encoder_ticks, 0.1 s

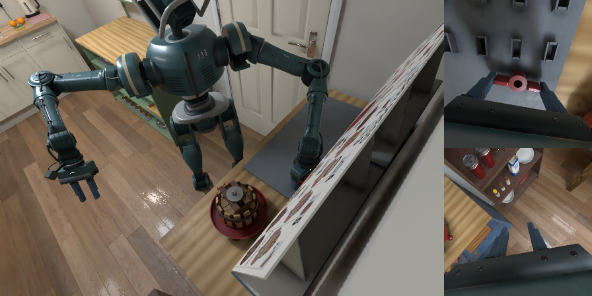R joints 40 105 -48 120 80 -52 33, 408 -469 1059, 49 -6 -87, -13 -99 0, 40. L joints 69 48 -90 81 78 -72 56, 502 303 855, 0 0 -100, 37 -93 0, 90. Torso joints 465. Base. Camera 924 -14 1701, -64 5 -76, 26 95 -16
2501,3238,1504,3409,2962,1454,2426,40,2831,2597,1021,2966,2940,1229,2685,90,465,0,0,2048

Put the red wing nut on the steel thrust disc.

2502,3239,1503,3410,2962,1455,2426,40,2841,2611,1026,2995,2940,1214,2699,80,465,0,0,2048
